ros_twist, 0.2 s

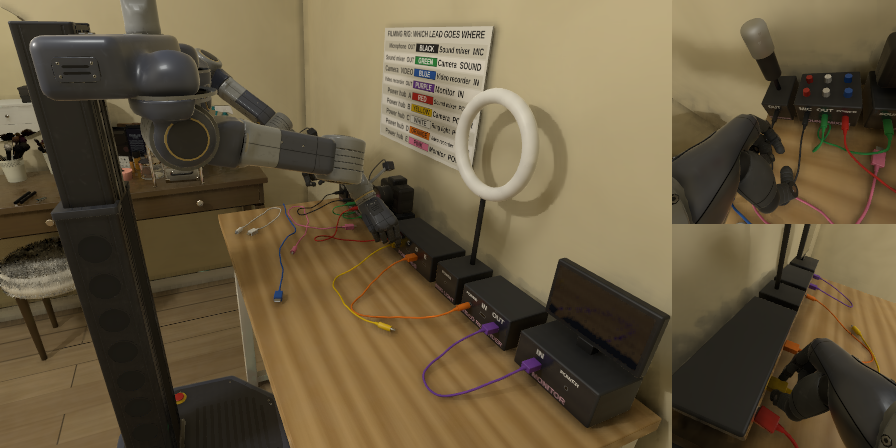R 575 2 48, 38 4 -92, 8 -100 -2, 4, tips 17 34 124, 15 61 125, 7 45 63, -11 44 56, -22 42 51. L 447 344 101, 11 -29 -95, -76 -64 11, 9, tips 17 -29 107, 18 -64 108, 6 -44 74, -10 -40 66, -21 -39 59. Base. Camera 131 -900 567, 27 87 -43, 96 -29 0

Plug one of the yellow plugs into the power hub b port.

right_twist: {linear: {x: 0.008, y: 0.001, z: -0.003}, angular: {x: 0.00, y: 0.00, z: 0.00}}
right_gripper: {position: 0.000}
right_thumb: {thumb_x: -0.029, thumb_y: -0.146, thumb_z: 0.067}
right_index: {index_x: -0.029, index_y: 0.148, index_z: 0.075}
right_middle: {middle_x: 0.000, middle_y: 0.000, middle_z: 0.000}
right_ring: {ring_x: 0.000, ring_y: 0.000, ring_z: 0.000}
right_little: {little_x: 0.000, little_y: 0.000, little_z: 0.000}
left_twist: {linear: {x: -0.002, y: 0.000, z: 0.001}, angular: {x: 0.00, y: 0.00, z: 0.00}}
left_gripper: {position: 0.009}
left_thumb: {thumb_x: 0.000, thumb_y: 0.000, thumb_z: 0.000}
left_index: {index_x: 0.000, index_y: 0.000, index_z: 0.000}
left_middle: {middle_x: 0.000, middle_y: 0.000, middle_z: 0.000}
left_ring: {ring_x: 0.000, ring_y: 0.000, ring_z: 0.000}
left_little: {little_x: 0.000, little_y: 0.000, little_z: 0.000}
cmd_vel: {linear: {x: 0.000, y: 0.000}, angular: {z: 0.00}}
